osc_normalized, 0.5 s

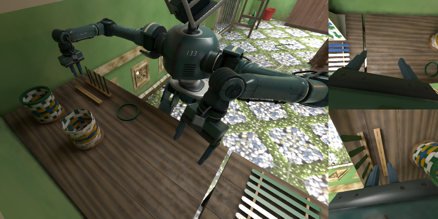R 384 -504 198, 0 0 -100, 100 2 0, 23. L 488 268 323, 38 -10 -92, -25 -97 0, 90. Base. Camera 718 337 732, -56 -39 -74, -59 81 2

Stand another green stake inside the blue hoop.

[-0.484, -0.488, -0.042, -0.001, 0.005, -0.019, 0.52, 0.000, 0.000, 0.000, 0.000, 0.000, 0.000, -0.63, 0.000, 0.000, 0.000]
